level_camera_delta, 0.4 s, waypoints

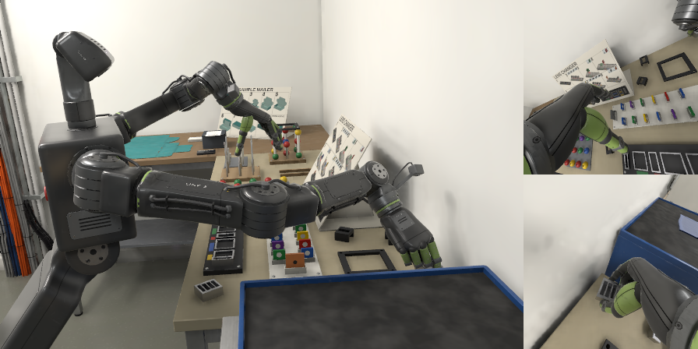R 331 500 905, 36 93 9, 25 0 -97, 23, tips 15 20 124, 16 73 125, 7 44 70, -10 40 63, -21 39 57. L -25 296 1208, 0 100 0, -93 0 -36, 96, tips 15 12 123, 21 -106 124, 4 -106 125, -13 -107 122, -28 -104 102. Base. Camera 558, -2 29 96, 100 6 0

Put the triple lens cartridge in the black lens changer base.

R475421505500500500486t502522495i502478495m500500495r500500495l500501496 L500500500500500500500
